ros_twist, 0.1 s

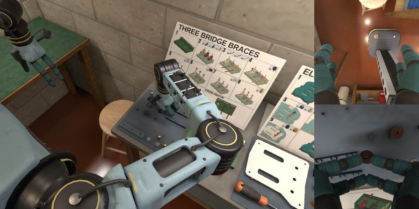R 507 -143 888, 0 0 -100, 18 98 0, 10, tips 19 -13 108, 19 13 108, -19 5 108, -19 -6 107. L 318 251 1047, 0 0 -100, 0 -100 0, 112, tips 19 66 131, 19 -66 131, -19 -66 131, -19 66 131. Base. Camera 93 -344 1553, 51 29 -81, 52 -86 2

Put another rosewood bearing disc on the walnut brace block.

right_twist: {linear: {x: 0.022, y: -0.227, z: 0.110}, angular: {x: 0.00, y: 0.00, z: 0.00}}
right_gripper: {position: 0.000}
right_thumb: {thumb_x: 0.000, thumb_y: 0.000, thumb_z: 0.000}
right_index: {index_x: 0.000, index_y: 0.000, index_z: 0.000}
right_middle: {middle_x: 0.000, middle_y: 0.000, middle_z: 0.000}
right_ring: {ring_x: 0.000, ring_y: 0.010, ring_z: 0.003}
left_twist: {linear: {x: -0.001, y: -0.003, z: 0.001}, angular: {x: 0.00, y: 0.00, z: 0.00}}
left_gripper: {position: 0.112}
left_thumb: {thumb_x: 0.000, thumb_y: 0.000, thumb_z: 0.000}
left_index: {index_x: 0.000, index_y: 0.000, index_z: 0.000}
left_middle: {middle_x: 0.000, middle_y: 0.000, middle_z: 0.000}
left_ring: {ring_x: 0.000, ring_y: 0.000, ring_z: 0.000}
cmd_vel: {linear: {x: 0.000, y: 0.000}, angular: {z: 0.00}}
